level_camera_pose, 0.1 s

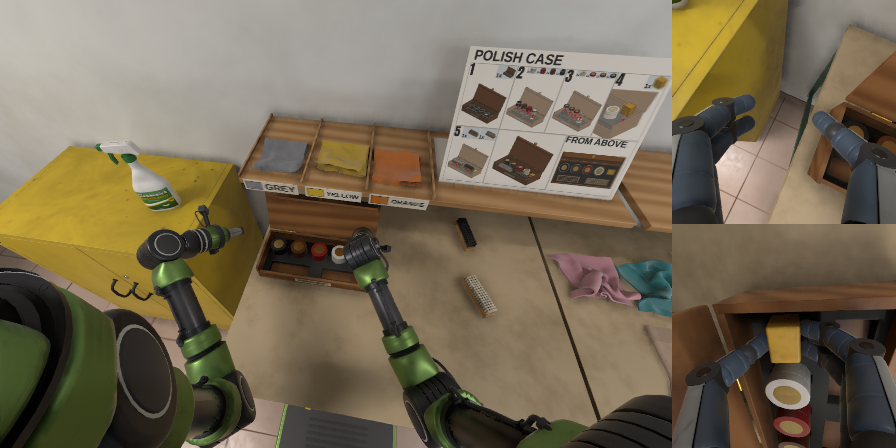R 82 782 446, 3 98 19, -15 19 -97, 26, tips 0 -21 145, 12 22 146, -12 22 147. L -337 661 458, -13 74 66, 98 0 20, 56, tips 0 37 145, 12 -36 147, -12 -36 147. Base. Camera 1631, 0 80 59, 100 0 0
R520696361503598519485519403026t500500500i500500500m500500500 L416665365487574566598500520056t500500500i500500500m500500500 B500500500

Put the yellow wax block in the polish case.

R521695362503598519485519403011t500506499i500492498m500491497 Lt500499500
